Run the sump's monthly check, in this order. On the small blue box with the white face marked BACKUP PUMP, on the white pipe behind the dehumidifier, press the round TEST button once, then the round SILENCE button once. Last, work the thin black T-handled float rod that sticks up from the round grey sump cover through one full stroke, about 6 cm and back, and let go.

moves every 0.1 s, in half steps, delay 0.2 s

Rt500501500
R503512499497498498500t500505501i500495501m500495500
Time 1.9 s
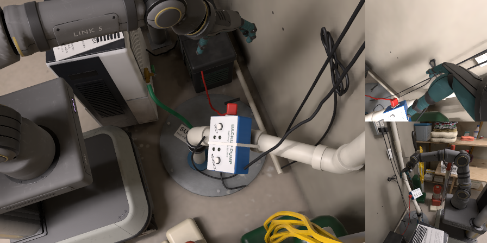C569 R510655346500600500596500529080t513490603i518589604m503589605e412601310

R504532501492494494500
R507564500486488488500t500508501i500494501m500495500
R509594501479482484500t500507500i500494500m500495500
R505620496476476479500t500507500i500490500m500490500
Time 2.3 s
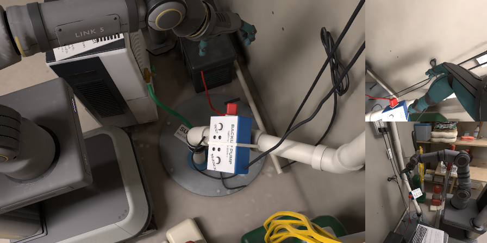C569 R511657346502600497595499531078t513494604i518584605m503585605e412601310

R497636486472470477500i500496500m500489500
R484640473475464476500t500508500i500494500m500488500
R473638458478460478500t500506500i500496500m500495500
R460630445482456483500t500505500m500495500
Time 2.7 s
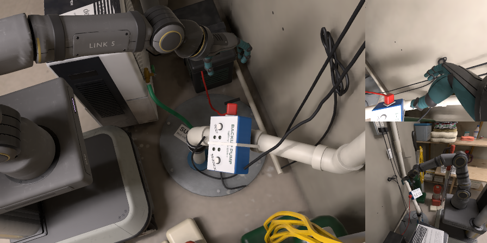C569 R512677345515598484590494544061t513502604i518576606m503575605e415602312

R451620436486454486500t500505500i500496500m500497500
R445614427489452488500i500496500e531512472
R443608426492450490500t500501500i500499500m500499500e540518469
R448602430496452492500t500508499i500495499m500496499
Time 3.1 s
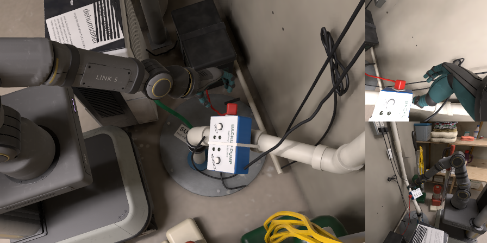C569 R505701334531593480572491569047t513510604i518570606m504568605e419604310

R461594440496458495500t500501500i500498500m500499500
R479582455498466496500t500507500i500495500m500498500
R497568472497476498500t500497500i500501500m500502500
R507546483497486498500i500501500
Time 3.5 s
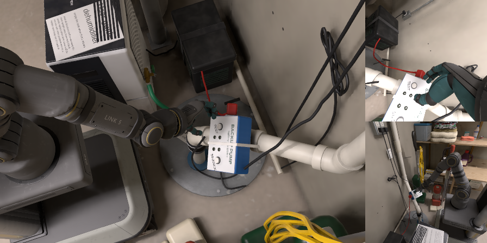C569 R498716325539591486554490584041t513513604i518567605m504566605e425607306

R507524493498494499500
hold
hold
hold
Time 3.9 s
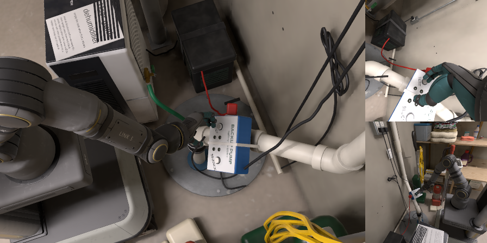C569 R498723322541591488546491588044t513511604i518567605m504568605e433612303

hold
R509508501
R515514503
R519520503
R518518502
R514514500
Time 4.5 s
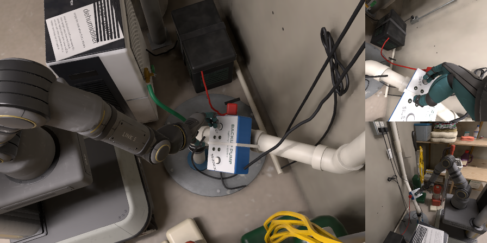C569 R500725322541591488546491588044t513511604i518567605m504568605e434614303

R512510501
Rm500500501
R503504499
R493496496
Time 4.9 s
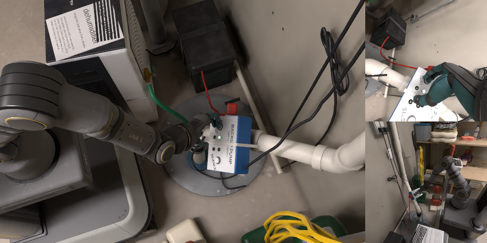C569 R502727322541590488546491588043t513511604i518567605m504566604e437616303

R483488489500500500500m499503502
R471482468496496499500
R466484443491492496500m500503501
R471496421487488494500m500500499
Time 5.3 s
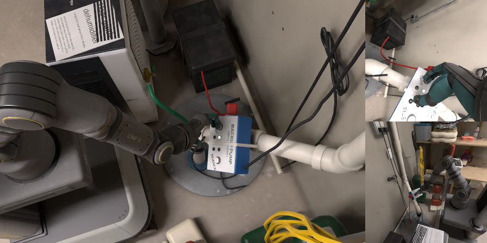C569 R500725321541590488546491588044t513511604i518567605m503568606e435614303

R482512411484486494500
R492524415484486494500
R497526426486486496500
R504524447491490496500
